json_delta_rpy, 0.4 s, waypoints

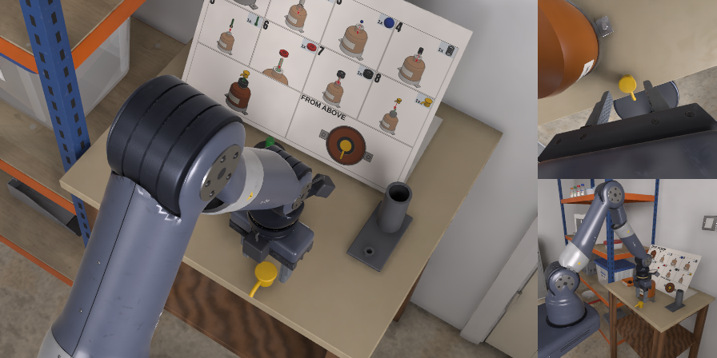R 431 -130 801, 0 0 -100, -36 -93 0, 56. Camera -127 -230 1910, 53 10 -84, 28 -96 6

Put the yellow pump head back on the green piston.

{"arm": {"position": {"x": 0.0, "y": 0.0, "z": -6.0}, "rotation": {"roll": -0.2, "pitch": -0.4, "yaw": 5.0}}}
